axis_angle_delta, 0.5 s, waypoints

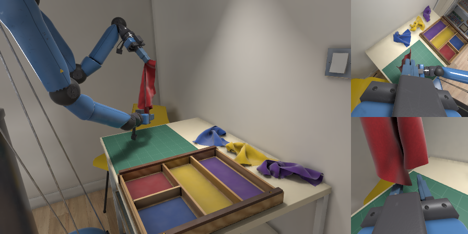R 529 140 914, 65 74 -20, 75 -66 0, 40. L 551 137 1206, 41 -49 -77, -77 -64 0, 2. Base. Camera 195 -1021 1286, 37 88 -31, 91 -41 -7

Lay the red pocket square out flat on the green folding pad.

right position: 0.5 0.5 -0.1; rotation: -0.64 0.16 0.75 0.8
left position: 0.0 0.0 0.0; gripper: 0.3
base: 0.0 0.0 0.0
